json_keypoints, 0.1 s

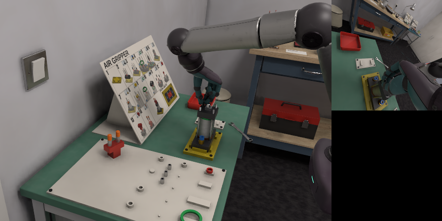R 514 -59 151, 0 0 -100, -71 -71 0, 2, tips 15 38 125, 24 57 126, 7 54 125, -10 40 66, -21 39 59. Base. Camera 344 881 588, 27 -85 -46, -94 -33 6
{"arm": {"points": [514.3, -58.0, 270.8, 522.2, -50.7, 150.8, 506.5, -66.4, 150.8], "thumb": [15.3, 38.5, 124.5], "index": [23.9, 57.0, 125.5], "middle": [6.6, 54.4, 125.0], "ring": [-9.8, 40.3, 65.7], "little": [-21.2, 38.8, 59.2]}, "base": [0.0, 0.0, 0.000]}

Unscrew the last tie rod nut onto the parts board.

{"arm": {"points": [514.1, -58.1, 270.4, 520.8, -50.9, 150.4, 507.4, -66.5, 150.5], "thumb": [15.3, 47.2, 121.7], "index": [22.7, 52.0, 123.9], "middle": [5.6, 51.8, 123.6], "ring": [-9.8, 40.3, 63.1], "little": [-20.1, 38.7, 56.7]}}
